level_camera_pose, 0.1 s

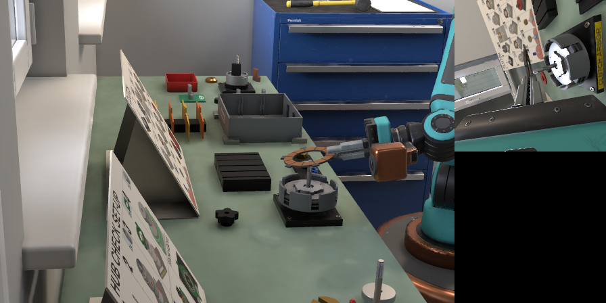R 237 538 1479, -98 21 5, 21 98 -3, 3. Base. Camera 676, 1 34 94, 100 -3 0
R559634620402521505521598497003 B500500500

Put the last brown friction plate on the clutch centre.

R560643619402521504521598499000
